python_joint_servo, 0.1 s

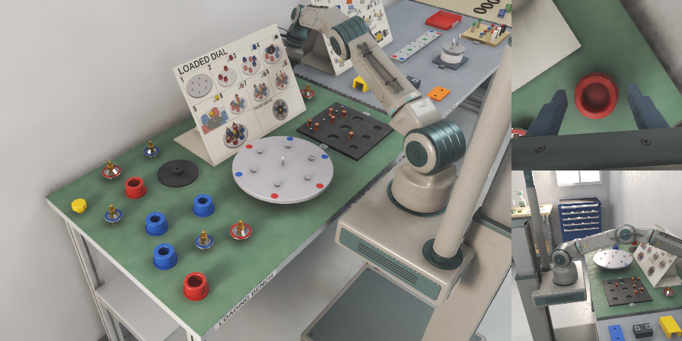R joints 17 64 -22 47 41 75 -99, 727 -230 40, 16 30 -94, 87 -50 -1, 68. Torso joints 489. Base. Camera -231 971 885, 51 -57 -64, -74 -67 0
arm.servo_j([0.298, 1.115, -0.375, 0.819, 0.711, 1.302, -1.735])
arm.gripper.move(0.068)
torso.move(0.489)
base.move(0.000, 0.000, 0.000)

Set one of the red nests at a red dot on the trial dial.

arm.servo_j([0.298, 1.126, -0.368, 0.837, 0.713, 1.276, -1.747])
arm.gripper.move(0.057)
